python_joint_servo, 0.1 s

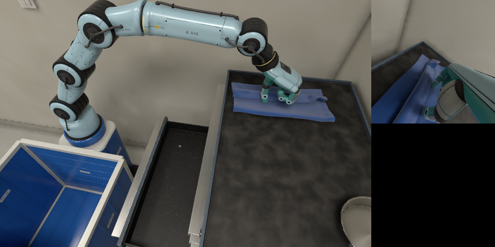R joints 91 31 4 61 2 46 -4, 264 -859 992, 0 -1 -100, 4 -100 1, 37, tips 18 18 148, 18 94 149, 7 52 89, -12 48 79, -26 46 71. Camera -335 -696 1529, 62 17 -76, 22 -98 -4
arm.servo_j([1.582, 0.538, 0.076, 1.064, 0.041, 0.809, -0.068])
arm.gripper.move(0.037)
arm.move_thumb(0.018, 0.018, 0.148)
arm.move_index(0.018, 0.094, 0.149)
arm.move_middle(0.007, 0.052, 0.089)
arm.move_ring(-0.012, 0.048, 0.079)
arm.move_little(-0.026, 0.046, 0.071)

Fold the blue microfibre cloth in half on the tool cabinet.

arm.servo_j([1.536, 0.530, 0.084, 1.077, 0.004, 0.791, -0.009])
arm.move_thumb(0.018, 0.017, 0.148)
arm.move_middle(0.008, 0.052, 0.089)
arm.move_little(-0.025, 0.046, 0.071)
